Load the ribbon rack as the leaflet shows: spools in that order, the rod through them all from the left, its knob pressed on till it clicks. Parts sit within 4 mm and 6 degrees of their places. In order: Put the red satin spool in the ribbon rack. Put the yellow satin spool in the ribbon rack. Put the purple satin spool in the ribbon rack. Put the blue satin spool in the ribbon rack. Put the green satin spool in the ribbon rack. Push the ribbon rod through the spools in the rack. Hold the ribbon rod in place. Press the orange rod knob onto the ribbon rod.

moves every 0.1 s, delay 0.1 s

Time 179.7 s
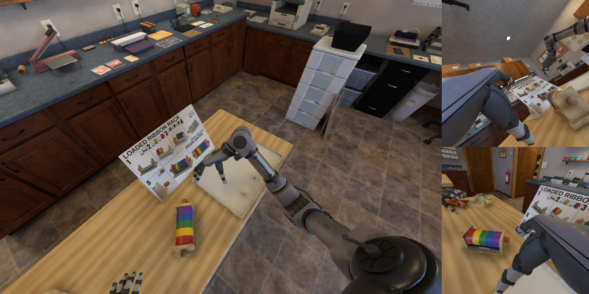C552 R489652327492587451401496509096t515488623i526604625m505606625r484606622l460602603e568639292 L438663240499553585500585447096t515512623i526395624m505394625r484394622l461400604e462632115 E458552

R508495501502501499500 L492497499
R504498500 L496499500
R501499500500500500500
hold
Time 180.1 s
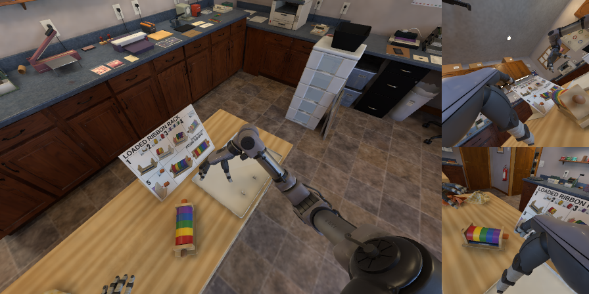C552 R495649327492589455401497512096t515488623i526604625m505606625r484606622l460602603e575638293 L433661239499553585500585447096t515512623i526395624m505394625r484394622l461400604e456629114 E458552

hold
hold
hold
hold
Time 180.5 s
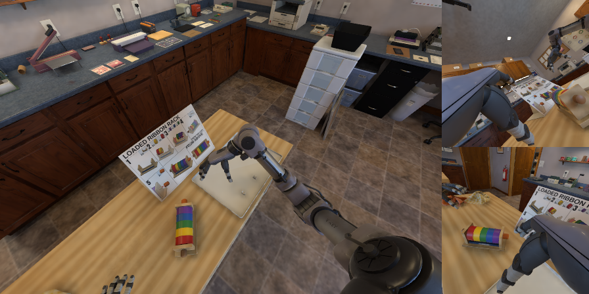C552 R495649327492589455401497512096t515488623i526604625m505606625r484606622l460602603e575638293 L432661239499553585500585447096t515512623i526395624m505394625r484394622l461400604e456629114 E458552

hold
hold
hold
hold
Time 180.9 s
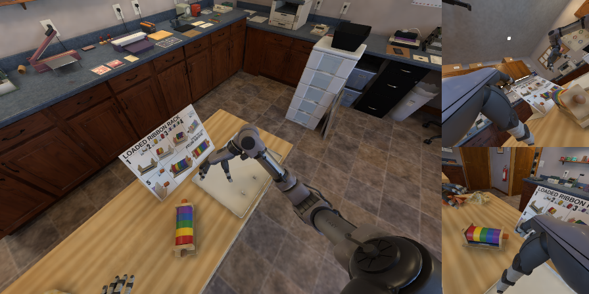C552 R495649327492589455401497512096t515488623i526604625m505606625r484606622l460602603e575638293 L432661239499553585500585447096t515512623i526395624m505394625r484394622l461400604e456629114 E458552

hold
hold
hold
hold
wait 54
done
